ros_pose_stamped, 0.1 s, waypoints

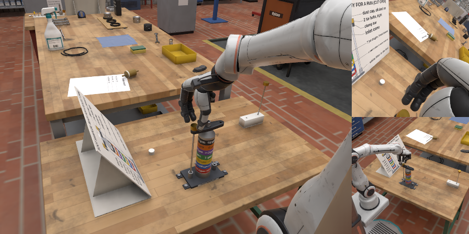R 516 -8 267, 0 -2 -100, 98 18 0, 34, tips 21 39 177, 33 94 178, 9 94 178, -14 57 94, -30 55 84. Base. Camera -100 295 725, 78 -30 -55, -34 -94 3
pose: {position: {x: 0.5156, y: -0.0083, z: 0.2673}, orientation: {x: 0.642, y: 0.767, z: -0.006, w: 0.006}}
gripper: {position: 0.0335}
thumb: {thumb_x: 0.0215, thumb_y: 0.0389, thumb_z: 0.1768}
index: {index_x: 0.0333, index_y: 0.0938, index_z: 0.1778}
middle: {middle_x: 0.0089, middle_y: 0.0937, middle_z: 0.1780}
ring: {ring_x: -0.0141, ring_y: 0.0568, ring_z: 0.0941}
little: {little_x: -0.0304, little_y: 0.0553, little_z: 0.0842}
base: {forward: 0.0000, left: 0.0000, turn_left: 0.000}

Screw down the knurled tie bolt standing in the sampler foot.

pose: {position: {x: 0.5160, y: -0.0076, z: 0.2674}, orientation: {x: 0.606, y: 0.795, z: -0.003, w: 0.000}}
gripper: {position: 0.0338}
thumb: {thumb_x: 0.0216, thumb_y: 0.0385, thumb_z: 0.1768}
index: {index_x: 0.0333, index_y: 0.0937, index_z: 0.1779}
middle: {middle_x: 0.0089, middle_y: 0.0944, middle_z: 0.1781}
ring: {ring_x: -0.0142, ring_y: 0.0568, ring_z: 0.0941}
little: {little_x: -0.0297, little_y: 0.0552, little_z: 0.0839}
base: {forward: -0.0001, left: 0.0004, turn_left: 0.000}
